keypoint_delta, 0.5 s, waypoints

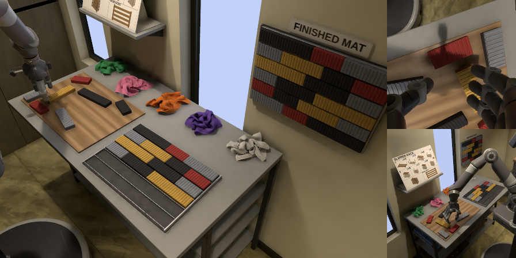R -687 855 1216, -6 99 12, -42 -13 90, 60, tips 0 -43 176, 30 41 178, 0 40 178, -30 40 178. Base. Camera 955, 0 66 75, 100 -1 0

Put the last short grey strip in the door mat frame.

R403522585527498500475505475t500500500i500501500m500501500r500500500 B500500500
